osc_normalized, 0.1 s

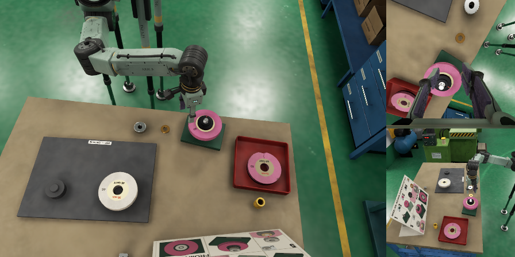R 589 468 148, 1 0 -100, -86 -52 -1, 50. Camera 1104 543 951, -49 -5 -87, -22 97 7

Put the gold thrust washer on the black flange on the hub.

[0.009, -0.087, -0.023, -0.004, 0.001, -0.015, 0.17]
